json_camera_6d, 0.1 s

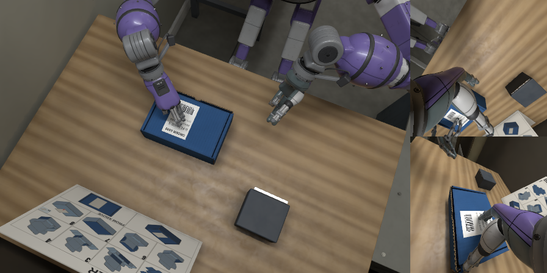R -102 -99 968, -4 20 98, 48 86 -16, 96, tips 15 -12 123, 24 105 125, 4 113 124, -10 40 66. L 181 -45 852, -60 79 14, -17 4 -98, 96, tips 15 12 123, 23 -104 125, 6 -106 126, -10 -40 66. Base. Camera 1792, -1 -29 -96
{"right": {"position": [-0.102, -0.099, 0.968], "rotation": [0.874, -0.469, 0.129, 0.485, 0.860, -0.161], "gripper": 0.096, "thumb": [0.015, -0.012, 0.123], "index": [0.024, 0.105, 0.125], "middle": [0.004, 0.113, 0.124], "ring": [-0.010, 0.040, 0.066]}, "left": {"position": [0.181, -0.045, 0.852], "rotation": [0.779, 0.617, -0.112, -0.173, 0.040, -0.984], "gripper": 0.096, "thumb": [0.015, 0.012, 0.123], "index": [0.023, -0.104, 0.125], "middle": [0.006, -0.106, 0.126], "ring": [-0.010, -0.040, 0.066]}, "base": [0.000, 0.000, 0.000]}

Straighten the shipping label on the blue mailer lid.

{"right": {"position": [-0.097, -0.111, 0.980], "rotation": [0.871, -0.477, 0.117, 0.490, 0.862, -0.132], "gripper": 0.091, "thumb": [0.015, -0.012, 0.123], "index": [0.024, 0.106, 0.124], "middle": [0.008, 0.103, 0.127], "ring": [-0.010, 0.040, 0.066]}, "left": {"position": [0.181, -0.045, 0.852], "rotation": [0.780, 0.616, -0.112, -0.173, 0.041, -0.984], "gripper": 0.096, "thumb": [0.015, 0.012, 0.123], "index": [0.023, -0.106, 0.125], "middle": [0.006, -0.106, 0.126], "ring": [-0.010, -0.040, 0.065]}, "base": [0.000, 0.000, 0.000]}
